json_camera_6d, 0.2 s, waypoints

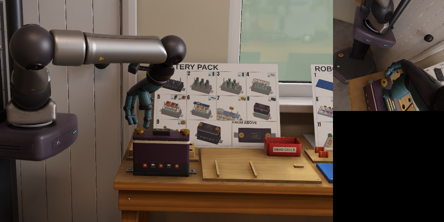R -76 30 1404, -1 98 22, -66 -17 73, 42, tips 15 19 125, 23 76 125, 6 76 125, -10 41 66, -21 39 59. Base. Camera 475, 1 -98 -22
{"arm": {"position": [-0.076, 0.030, 1.404], "rotation": [-0.748, 0.137, -0.649, -0.664, -0.168, 0.729], "gripper": 0.042, "thumb": [0.015, 0.019, 0.125], "index": [0.023, 0.076, 0.125], "middle": [0.006, 0.076, 0.125], "ring": [-0.010, 0.041, 0.066], "little": [-0.021, 0.039, 0.059]}, "base": [0.000, 0.000, 0.000]}

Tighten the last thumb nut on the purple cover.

{"arm": {"position": [-0.078, 0.049, 1.409], "rotation": [-0.745, 0.139, -0.653, -0.667, -0.170, 0.725], "gripper": 0.042, "thumb": [0.015, 0.019, 0.125], "index": [0.023, 0.076, 0.125], "middle": [0.006, 0.076, 0.126], "ring": [-0.010, 0.041, 0.066], "little": [-0.021, 0.039, 0.060]}, "base": [0.000, 0.000, 0.000]}
